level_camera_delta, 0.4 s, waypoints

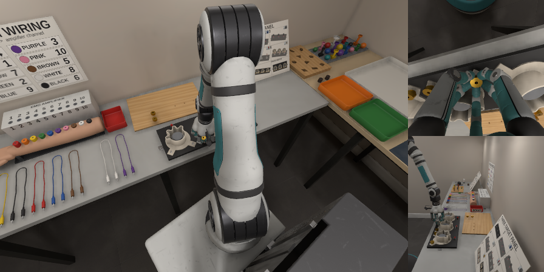R -1 776 564, -4 99 11, -72 -10 69, 19, tips 0 -17 147, 17 -5 147, 11 14 147, -9 14 147, -16 -5 146. Base. Head -37 54. Camera 816, 0 81 59, 100 0 0

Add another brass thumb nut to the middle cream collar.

R500500500500500500502t500499500i501500500m501501500r500501500l499500500 E501499
